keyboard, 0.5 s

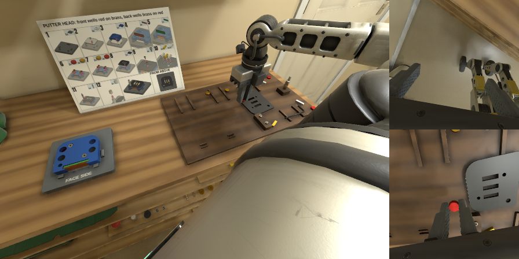R 168 362 436, 0 100 0, 88 0 48, 16. L -434 210 -117, 0 100 0, 77 0 64, 110. Base. Head -44 51. Camera 434, 0 78 63, 100 0 0

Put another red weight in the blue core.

R> a113 r2 s39 e1 x16
